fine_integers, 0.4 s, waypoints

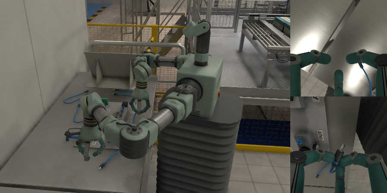R 322 48 131, 3 16 -99, -97 26 2, 7, tips 0 -16 132, 5 7 130, -7 7 130. L 374 478 147, 4 19 -98, 98 -20 0, 32, tips 0 24 133, 21 -12 132, -21 -12 132. Base. Camera -172 1264 912, 31 -83 -46, -93 -36 0
32174,4825,13118,-18361,23939,1716,707,0,-1621,13221,521,694,13025,-664,710,12991,37424,47770,14746,-23312,-19022,-2307,3191,0,2395,13271,2083,-1226,13231,-2065,-1174,13216,0,0,0

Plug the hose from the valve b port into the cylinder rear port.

32132,4825,13080,-18359,23938,1721,0,0,283,12006,-684,-801,11317,633,-984,11383,37660,36254,5616,-23517,-18700,-2522,3215,0,2339,13191,2097,-1245,13239,-2094,-1183,13230,0,-9,1
